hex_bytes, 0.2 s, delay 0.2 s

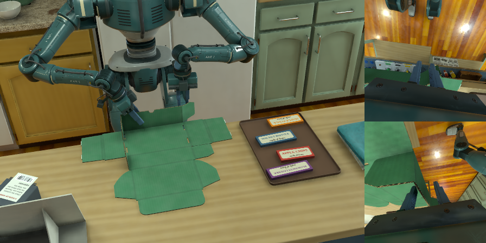R -208 1029 1444, 50 87 5, -19 5 98, 42. L -41 1023 1533, -2 100 -2, 100 2 8, 20. Base. Camera 1938, -3 59 81, 100 4 0

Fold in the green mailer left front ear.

8008008008008008009D480180480A7F88007EAD05800800800
